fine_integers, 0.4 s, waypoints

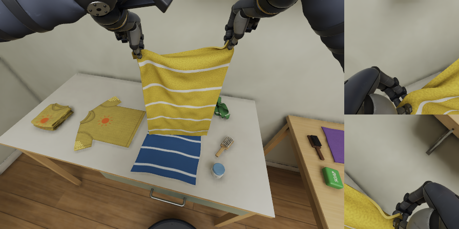R 544 -163 515, 21 0 -98, 98 0 21, 0, tips 17 43 123, 23 55 125, 7 54 124, -10 43 56, -22 42 51. L 545 99 489, 20 0 -98, -98 0 -20, 1, tips 20 -41 123, 23 -59 126, 5 -55 124, -10 -43 56, -22 -42 51. Base. Head 0 49. Camera 128 0 693, 66 0 -75, 0 -100 0
54449,-16336,51510,21082,21134,2273,0,1677,4282,12280,2324,5473,12501,708,5381,12421,-1046,4273,5579,-2205,4201,5111,54497,9913,48944,-21134,21119,-2182,91,1982,-4077,12258,2295,-5851,12552,498,-5484,12396,-1001,-4301,5630,-2223,-4215,5106,0,0,0,-6,8500

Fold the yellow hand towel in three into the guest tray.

54500,-16323,55505,21075,21137,2272,0,1832,6255,11323,2085,4277,11998,571,4450,11947,-1018,4256,5614,-2163,4200,5114,54461,9933,52929,-21132,21115,-2176,48,1778,-6028,11378,2097,-4482,12023,503,-4731,11970,-1044,-4263,5701,-2192,-4224,5110,1,0,1,-2,8499
